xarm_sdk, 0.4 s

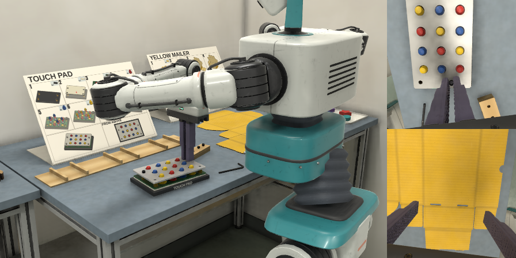R 332 -347 950, 0 0 -100, -97 23 0, 126. L 350 73 873, 0 0 -100, 99 -10 0, 9. Base. Camera -446 1027 1354, 60 -74 -30, -78 -63 0
right.set_servo_cartesian([331.6, -347.0, 949.5, 179.9, 0.0, -103.4])
right.set_gripper_position(834)
left.set_servo_cartesian([349.9, 72.9, 872.7, -179.8, 0.0, 84.2])
left.set_gripper_position(58)
base.move(0.0, 0.0, 0.0)

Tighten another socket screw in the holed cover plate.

left.set_servo_cartesian([349.9, 72.9, 872.7, -179.8, 0.1, 76.8])
left.set_gripper_position(0)
base.move(-0.1, 0.0, 0.0)
